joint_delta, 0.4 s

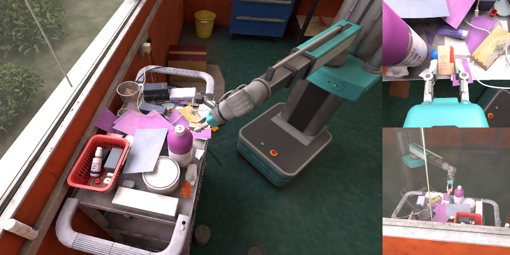R joints -2 84 112 -34 -66 -121, 808 -80 880, 42 -50 -75, -77 -64 0, 25. Torso joints 528. Camera 1161 299 1505, -41 -48 -77, -78 62 2

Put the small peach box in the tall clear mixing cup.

R501501501505498497475 T546
